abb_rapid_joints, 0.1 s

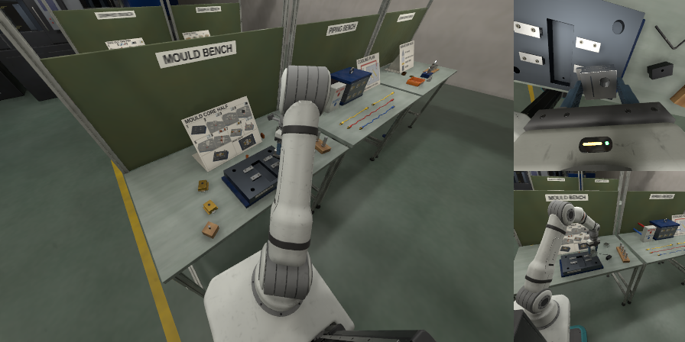R joints 36 34 92 2 56 -64, 530 -328 152, 0 4 -100, 46 -88 -4, 62. Torso joints 533. Base. Head -29 47. Camera -5 111 714, 60 -33 -73, -48 -88 0
MoveAbsJ [35.6,34.2,91.7,2.1,55.6,-64.5], vmax, fine, tool0;
g_MoveTo 61.9;
Set_torso [532.7];
Set_base [0.0,0.0,0.0];
Set_head [-28.7,46.9];

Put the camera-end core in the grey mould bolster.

MoveAbsJ [34.2,33.5,92.5,2.3,55.9,-72.7], vmax, fine, tool0;
g_MoveTo 51.9;
Set_base [-0.1,0.0,0.0];
Set_head [-28.6,47.0];
